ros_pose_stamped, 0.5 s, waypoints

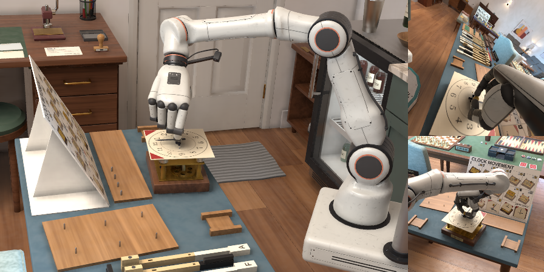R 567 133 118, -2 5 -100, -26 96 5, 1, tips 25 50 154, 26 81 157, 9 64 90, -14 61 80, -32 60 73. Base. Camera 71 1614 913, 25 -86 -45, -95 -31 7
pose: {position: {x: 0.5673, y: 0.1333, z: 0.1178}, orientation: {x: 0.130, y: -0.991, z: -0.027, w: 0.007}}
gripper: {position: 0.0014}
thumb: {thumb_x: 0.0253, thumb_y: 0.0498, thumb_z: 0.1542}
index: {index_x: 0.0259, index_y: 0.0813, index_z: 0.1568}
middle: {middle_x: 0.0091, middle_y: 0.0636, middle_z: 0.0898}
ring: {ring_x: -0.0144, ring_y: 0.0611, ring_z: 0.0799}
little: {little_x: -0.0317, little_y: 0.0595, little_z: 0.0725}
base: {forward: 0.0000, left: 0.0000, turn_left: 0.000}

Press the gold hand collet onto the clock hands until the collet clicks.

pose: {position: {x: 0.5679, y: 0.1332, z: 0.1210}, orientation: {x: 0.130, y: -0.991, z: -0.027, w: 0.007}}
gripper: {position: 0.0000}
thumb: {thumb_x: 0.0260, thumb_y: 0.0530, thumb_z: 0.1531}
index: {index_x: 0.0264, index_y: 0.0787, index_z: 0.1555}
middle: {middle_x: 0.0091, middle_y: 0.0636, middle_z: 0.0922}
ring: {ring_x: -0.0143, ring_y: 0.0598, ring_z: 0.0821}
little: {little_x: -0.0306, little_y: 0.0583, little_z: 0.0747}
base: {forward: -0.0001, left: 0.0001, turn_left: 0.000}
